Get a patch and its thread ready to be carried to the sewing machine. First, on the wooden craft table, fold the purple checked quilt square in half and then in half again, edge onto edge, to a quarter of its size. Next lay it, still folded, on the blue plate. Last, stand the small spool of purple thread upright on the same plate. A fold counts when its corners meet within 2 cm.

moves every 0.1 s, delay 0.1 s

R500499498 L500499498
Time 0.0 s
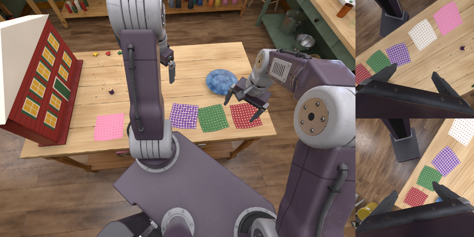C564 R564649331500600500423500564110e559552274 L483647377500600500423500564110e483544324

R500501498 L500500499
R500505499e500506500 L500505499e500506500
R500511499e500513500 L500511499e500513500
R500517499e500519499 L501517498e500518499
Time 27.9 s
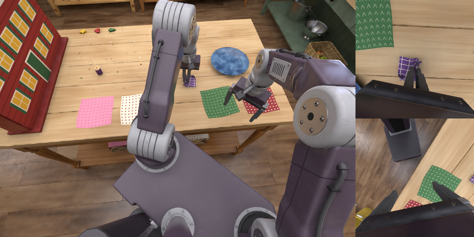C564 R563649331500600500423500564110e559552275 L512671389500600500400500510008e499562342

L502497499
L501488498
L500477498
L500465498
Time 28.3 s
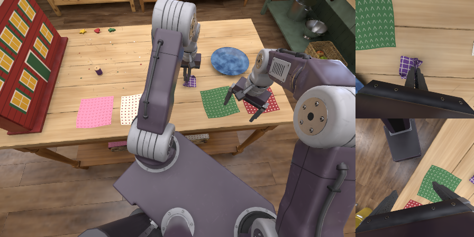C564 R563649331500600500423500564110e559552274 L512668389500600500400500510004e499561341

L500459499
L500472499
L500489499
L500498499499500500496
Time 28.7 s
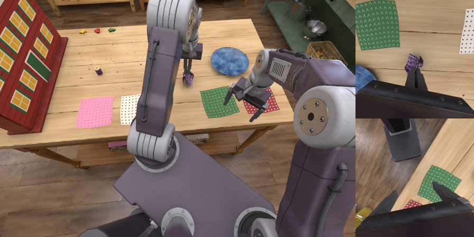C564 R563649331500600500423500564110e559552275 L512655389500600501400500510004e498555336

L500500499499500500497
hold
L500498498500500500509
hold
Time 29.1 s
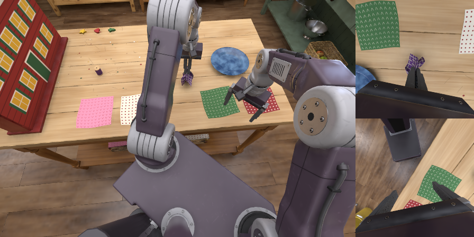C564 R563649331500600500423500564110e559552274 L512656389500600499400500510004e497555336

hold
hold
hold
hold
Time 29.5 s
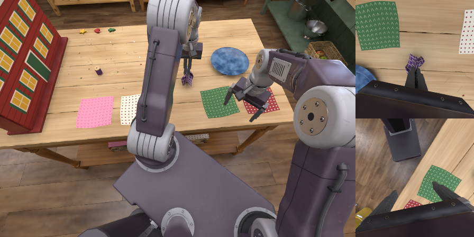C564 R563649331500600500423500564110e559552274 L512655389500600499400500510004e497555336

hold
hold
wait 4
L522495509504495495500
L544491519507489489500
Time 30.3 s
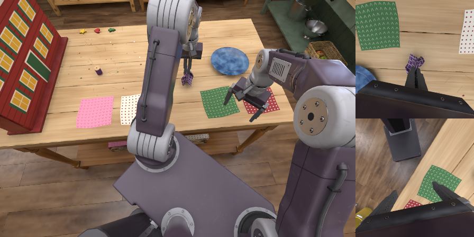C564 R563649331500600500423500564110e559552274 L516655390503600501400503507004e498555336

L553489523508487487500
L553490523508486486500
L552491523507487485500
L552491523507487484500
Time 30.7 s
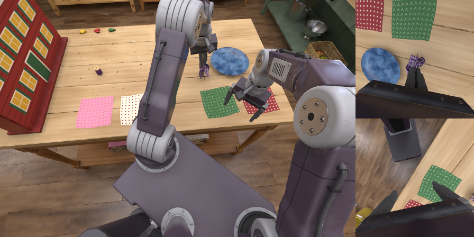C564 R563649331500600500423500564110e559552274 L538651400520597514403521488004e503558337

L552493523506487484500
L553494522505487483500
L553496522505488483500
L553497523505488483500
